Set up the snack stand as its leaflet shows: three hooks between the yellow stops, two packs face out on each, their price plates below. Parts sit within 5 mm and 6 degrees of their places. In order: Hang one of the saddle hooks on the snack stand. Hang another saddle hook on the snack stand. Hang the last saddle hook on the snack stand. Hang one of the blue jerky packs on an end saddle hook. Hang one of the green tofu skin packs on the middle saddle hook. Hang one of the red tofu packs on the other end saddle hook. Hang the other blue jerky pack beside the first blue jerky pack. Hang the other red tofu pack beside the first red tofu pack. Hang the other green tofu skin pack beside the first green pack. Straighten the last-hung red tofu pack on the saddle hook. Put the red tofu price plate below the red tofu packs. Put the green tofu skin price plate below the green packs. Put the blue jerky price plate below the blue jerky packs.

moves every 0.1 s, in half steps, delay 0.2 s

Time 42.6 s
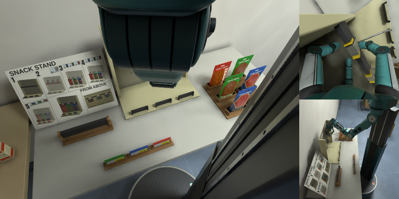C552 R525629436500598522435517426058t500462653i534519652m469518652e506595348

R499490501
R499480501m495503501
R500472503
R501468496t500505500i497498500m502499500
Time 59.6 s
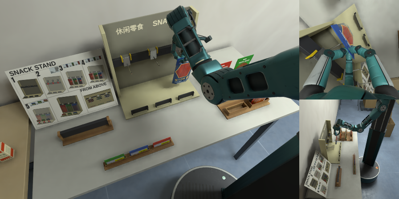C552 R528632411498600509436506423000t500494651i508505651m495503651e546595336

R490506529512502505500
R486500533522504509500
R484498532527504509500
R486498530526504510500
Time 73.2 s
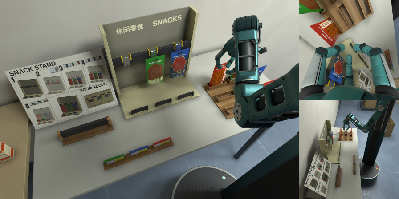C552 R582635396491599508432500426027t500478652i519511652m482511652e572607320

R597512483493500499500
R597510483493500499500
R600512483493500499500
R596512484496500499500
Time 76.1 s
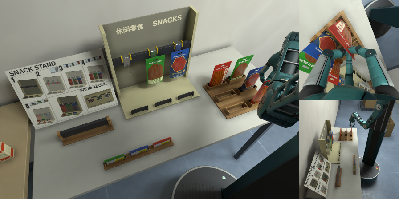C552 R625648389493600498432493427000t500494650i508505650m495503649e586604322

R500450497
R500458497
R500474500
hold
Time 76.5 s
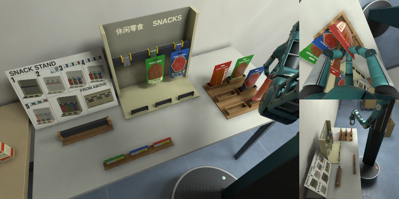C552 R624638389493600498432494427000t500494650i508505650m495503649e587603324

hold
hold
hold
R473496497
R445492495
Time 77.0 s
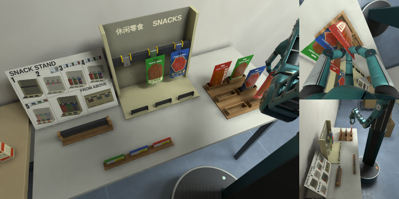C552 R624635389492600498432493427000t500494650i508505650m495503649e587603324

R416494494
R399496492500498500500
R389498491501498501500
R388500490
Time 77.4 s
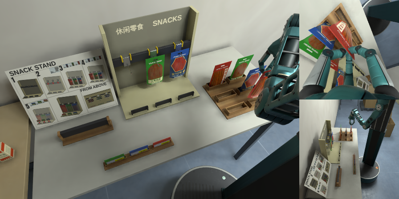C552 R611634388493600498432494427000t500494650i508505650m495503649e580606321

R389500488
R391498489500500503500
R391498489
R389498488501498501500
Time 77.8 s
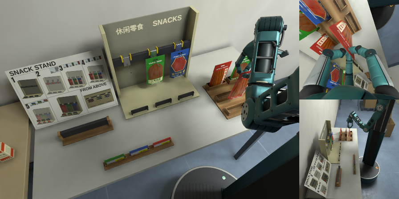C552 R587634386492600499432494426000t500494650i508505650m495503649e571608317

R386498491
R388498492501498501500
R391498495502500504500
R394496495502500504500
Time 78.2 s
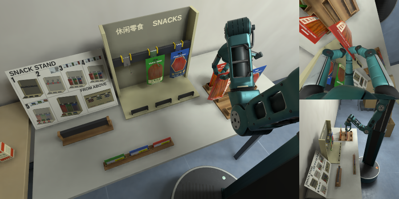C552 R562634385492600500433495426000t500494650i508505650m495503649e563608315

R392496494
R389500491501498501500
R386498491
R385496493501498501500
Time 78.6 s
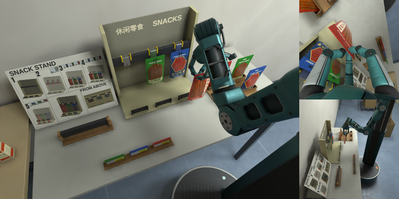C552 R539633384491600502433495426000t500494650i508505650m495503649e555607317

R385498495
R389500497
R392500496503500503500
R392500494
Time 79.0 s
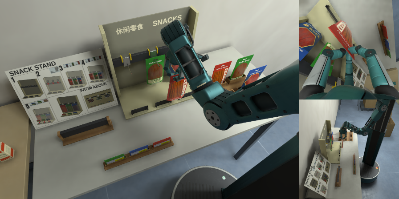C552 R514633383491600503434496425000t500494650i508505650m495503649e543602321

R391500492
R386498494500498503500
R391496498
R400496503503498503500
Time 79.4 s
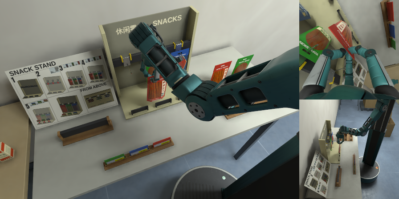C552 R490634382490599504434496425000t500494650i508505650m495503649e529594325

R422496508
R448496512
R475498510
hold
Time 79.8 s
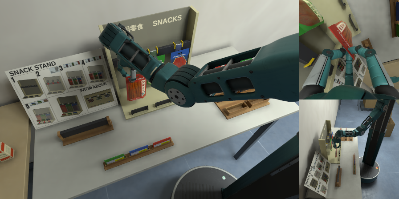C552 R470633383489599505435497424000t500494650i508505650m495503649e517584328

hold
hold
hold
R504500498501502499500
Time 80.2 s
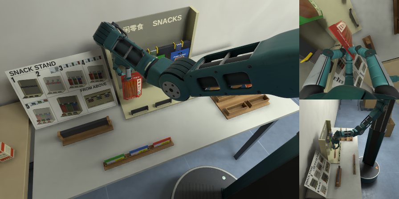C552 R468633384488599505435496424000t500494650i508505650m495503649e516583329

R506500500
R502500507
R495500517
R492502520
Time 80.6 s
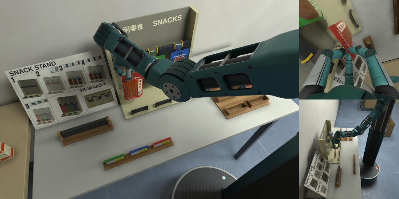C552 R469633384489599506435497424000t500494650i508505650m495503649e516583329

R492504520
R492506520
R491506524503500500500
R490506529513502504500
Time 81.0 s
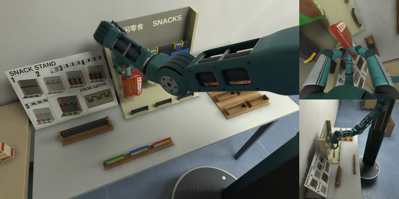C552 R468634389489599505435497424000t500494650i508505650m495503649e514578332

R486502533522504509500
R486500533526504510500
R487498532524504509500
R490500526519502506500
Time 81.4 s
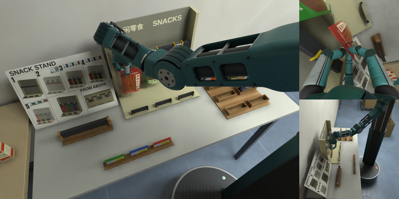C552 R465635396486598516433503426000t500494650i508505650m495503649e514577332

R491500519513502504500
hold
R499498501503500503500
hold
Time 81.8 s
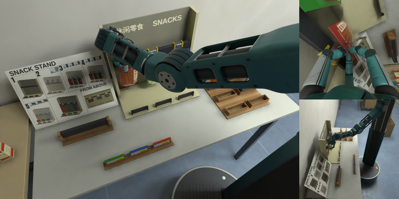C552 R463635401483594528432509428000t500494650i508505650m495503649e513577332

hold
hold
R500500500
hold
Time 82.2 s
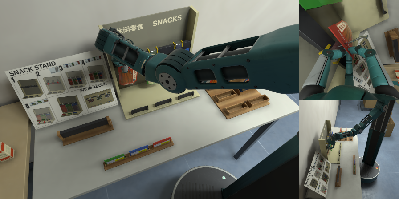C552 R463635401482594529432509428000t500494650i508505650m495503649e514578331

R499500504
R499500504i469482473m528484474
Rt500517490i476486482m522487483
R499500501t500504498i490494495m507496496
Rt500495503i501501502m496503503
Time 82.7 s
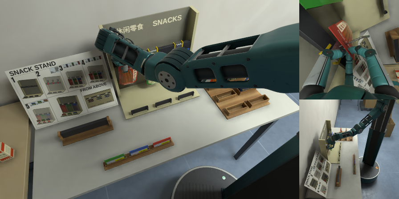C552 R463635402482594529432509428000t500494650i508505650m495503649e513577332

Rt500495502i503502502m494503503
Rm494504503
R497498500t500497501m494503502
R499486499t500499500
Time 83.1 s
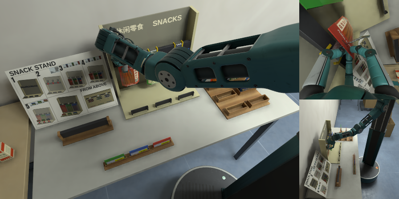C552 R463635402482594529432509428005t500489652i511506652m492505652e513577332

R499470499m495503501
R497458497
R499454499
R520466502499500499500
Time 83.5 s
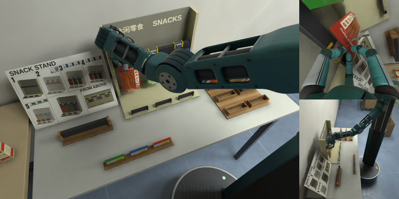C552 R463631402481594529432509428009t500487652i512507653m489506652e514578331

R548484503497500497500i499500500
R580500505496500496500m501500500
R599504507496500499500m502499500
R609506508496500499500m503498499
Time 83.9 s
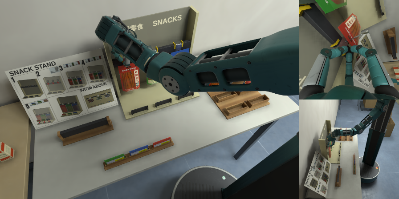C552 R470625402482594528432509427011t500488652i511507653m486508653e520585331

R611506509496498496500t500496501i503502500m499500500
R611508509494498495500t500491501i508504500m494504500
R608512506493500496500t500491500m493504500
R609512505493500496500
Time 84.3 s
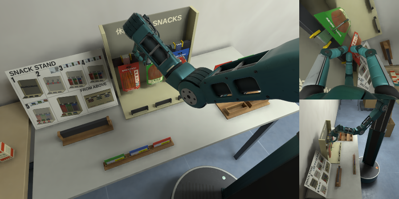C552 R494626403483595525433508426012t500486653i512507653m488507653e534595329

R612508505494498495500
R611508503494498495500
R608510504494498495500
R606512505494500495500
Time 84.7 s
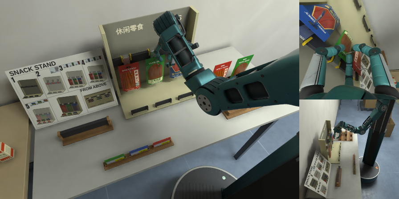C552 R518629404486597520434506425026t500478652i518511653m482511653e547601327

R607512508494500495500
R608512509493498496500
R611512509491498495500
R611510509493500493500
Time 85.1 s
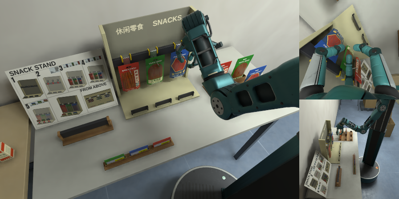C552 R541631405489598515434504425027t500478652i519511653m481511653e557603326

R608510509494500495500
R607512511494498495500
R605514512494498495500
R605514512495498493500
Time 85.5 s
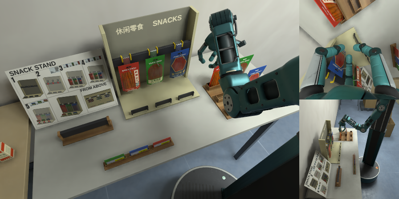C552 R565634406492599509435502424027t500478652i519511653m481511653e565603328

R608512512495500493500
R611512509494500495500
R611512509494498495500
R607512513497498494500
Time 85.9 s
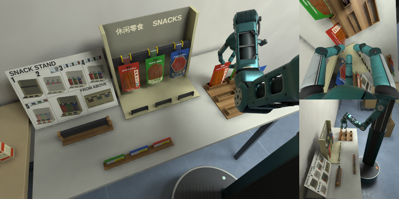C552 R589637408496600504436501423027t500478652i519511653m481511653e574602331

R600514512497500494500
R578514506
R554510503500500497500
R528506502500500497500
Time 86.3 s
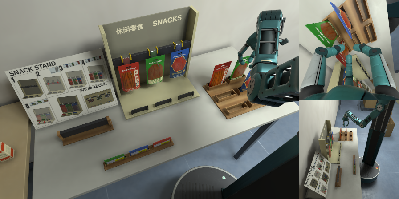C552 R611640410499600501437500423027t500478652i519511653m481511653e583598335

hold
hold
hold
hold
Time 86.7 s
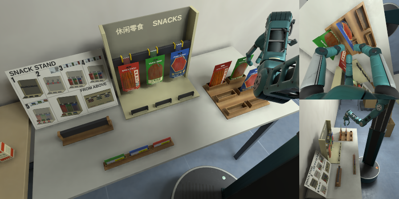C552 R617641410500600500437500422027t500478652i519511653m481511653e584597336

hold
R499520499t500505500i495497500m505497500
R496540499t500508500i493496500m507496500
R494546497t500507500i498499499m502499499
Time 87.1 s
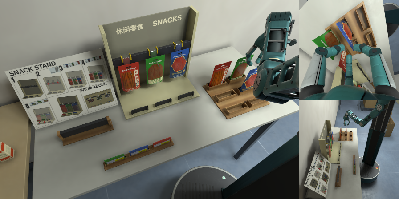C552 R616642410500600500437500422025t500479652i518510653m482510653e584597335

R496538499t500508496i489494494m511494494
R499524499t500501500i497499500m503498500
R500510500t500503501i498499501
Rt500500502i505503502m495503502
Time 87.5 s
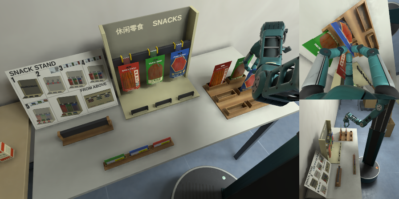C552 R616651410500600500437500422006t500488650i510506650m491505650e583598334

Rt500502499i497498498m503498498
Rt500511494i484490491m517490491
Rt500502501i499500501m501500501
Rt500501502i504502502m496503502
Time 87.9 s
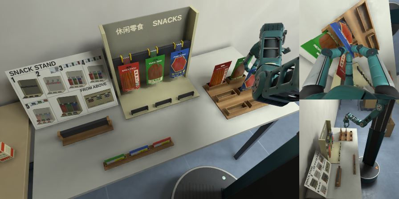C552 R616651410500600500437500422003t500490651i509505651m492505650e583598334

Rt500501502
Rt500504500
Rt500508495i488493494m511493494
Rt500518488i474485483m525485483
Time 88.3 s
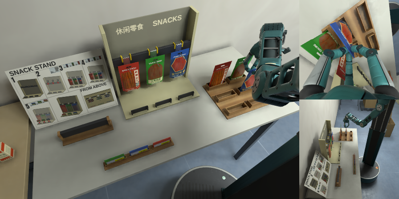C552 R616651410500600500437500422007t500492653i513507653m488507652e583598334

R500498500t500526480i465480469m534480470
R501492499i467481471
R500478500
R500466500m530483473
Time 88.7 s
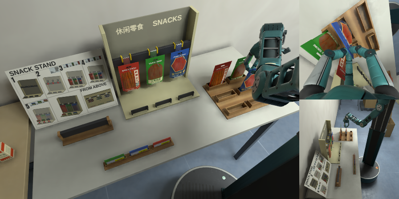C552 R616650410500600500437500422000t500495651i508505651m494503650e583598334

R500454500
R500446500
R500448500
R500458500
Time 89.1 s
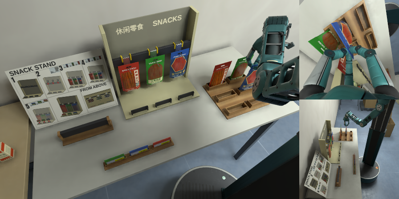C552 R616641410500600501437501422000t500495651i508505651m494503650e584598335

R500476500
R500490500
hold
hold
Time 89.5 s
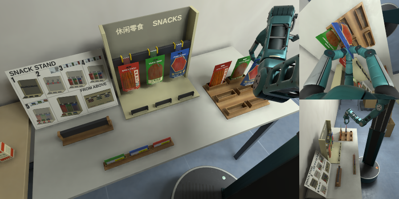C552 R616636410500600500437500422000t500495651i508505651m494503650e584597336

R500500500
hold
R496498499
R476494497
R452488494
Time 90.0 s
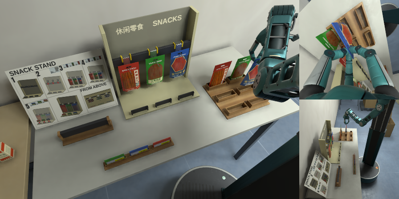C552 R616635410500600500437500422000t500495651i508505651m494503650e584597336

R426486486
R409486482
R401486480501498501500
R400486479
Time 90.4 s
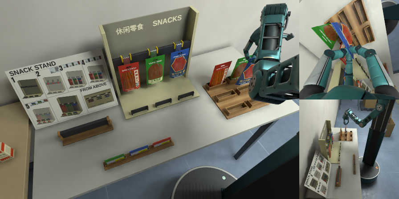C552 R604633408500600501437501422000t500495651i508505651m494503650e577600334

R401490478501500501500
R403496479501500501500
R400500482501500501500
R399500486503500503500
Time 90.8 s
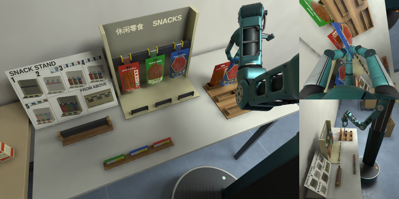C552 R582631404500600503437502422000t500495651i508505651m494503650e568603329

R398502491503498503500
R398502491503498503500
R398502496
R397502503503500503500
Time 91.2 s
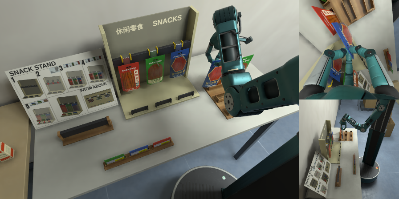C552 R560631402499600505438503422000t500495651i508505651m494503650e560603327

R400502512
R409500517504500501500
R430500520
R453502519
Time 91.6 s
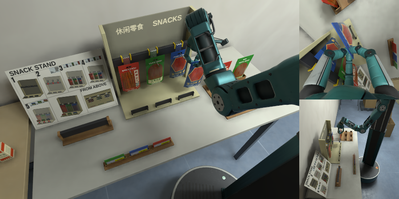C552 R538632404498600507438504422000t500495651i508505651m494503650e550600330

R476500511
hold
hold
hold
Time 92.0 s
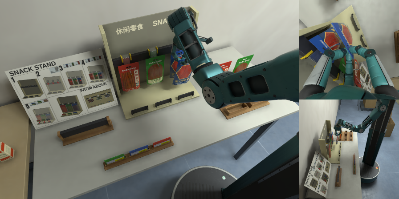C552 R529632407498600508438505422000t500495651i508505651m494503650e547598333

hold
hold
R501504501501496499500
R502508504503492497500
